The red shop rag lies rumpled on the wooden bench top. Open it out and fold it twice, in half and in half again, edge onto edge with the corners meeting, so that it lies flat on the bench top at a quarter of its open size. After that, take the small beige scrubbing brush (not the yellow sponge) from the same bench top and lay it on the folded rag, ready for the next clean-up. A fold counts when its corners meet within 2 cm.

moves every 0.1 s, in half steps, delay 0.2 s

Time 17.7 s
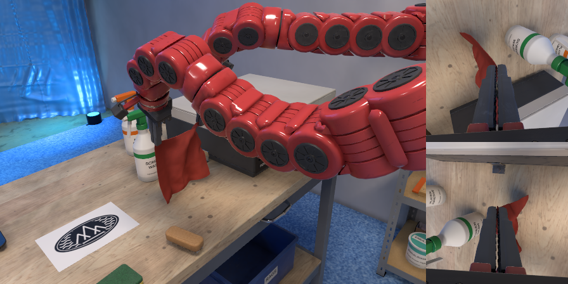C526 R487593467483589542565543437002e548528426 L460593439486588545435458563002e507551380

Le486490492
Le489484491
Re496494500 Le492480490
Re496494498 Le495474491
hold
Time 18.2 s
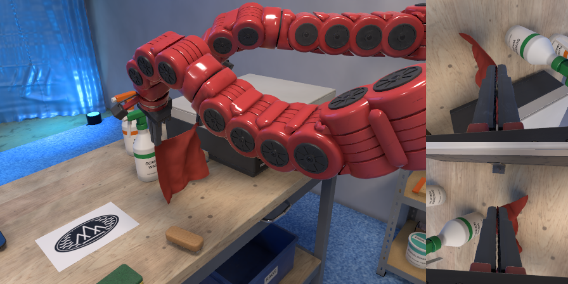C526 R487593467483589542565543437002e548528426 L460593438486588545435458563002e507551380

Le496496505
Le509466509
R512504499e498496499 L509500500500500500500e519460506
R518510484499500497500e505512494 L515498482498498499500
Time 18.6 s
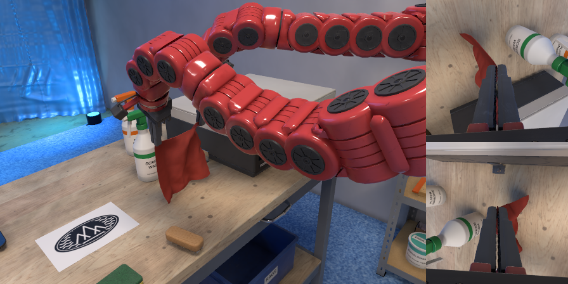C526 R488593467483589543565543437002e548528426 L460594439487589544436459564002e507551381

R532524464494500493500e512536488 L526480461503494499500
R553534452492500490500 L544460443504492500500
R566542442488500488500 L562458427502492496500
R573548437485502484500 L578474417494494493500
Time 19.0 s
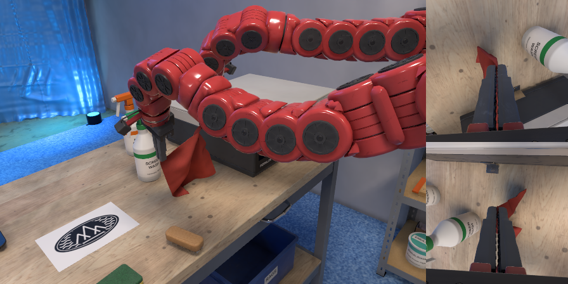C526 R492595463486590540566539436002e551533424 L463604437493592539434466567002e506553379

R569552435483502484500 L584498417487498490500
R567560436485500484500 L576536425484500486500
R563564439487500485500 L561562438487500485500
R561570444490500489500e529554461 L558570445490500489500
